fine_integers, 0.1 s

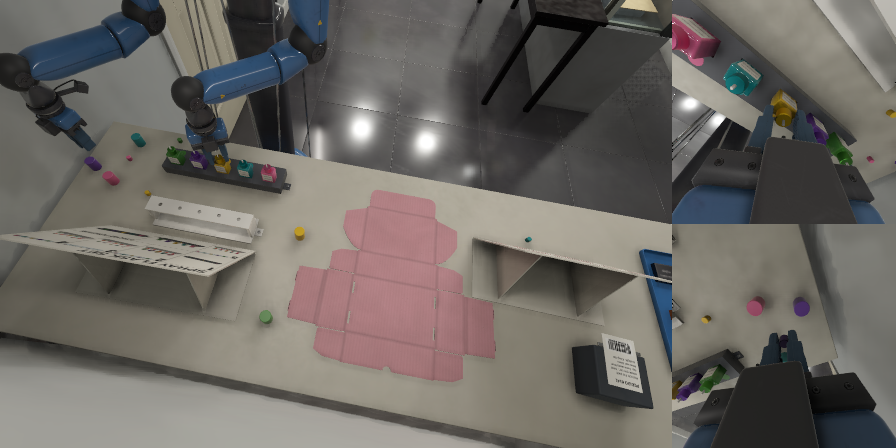R 364 -359 114, 0 1 -100, -25 -97 -1, 13. L 311 -2 91, 0 0 -100, 49 -87 0, 31. Base. Camera 813 396 827, -44 -3 -90, -18 98 6
36363,-35910,11376,-31105,3949,-54,1324,31088,-189,9126,-30338,-7979,11,3054,0,0,0

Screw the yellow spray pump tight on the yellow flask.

36373,-35917,11376,-31106,3949,-52,709,31102,-192,9201,-27308,-15441,30,3054,3,14,3
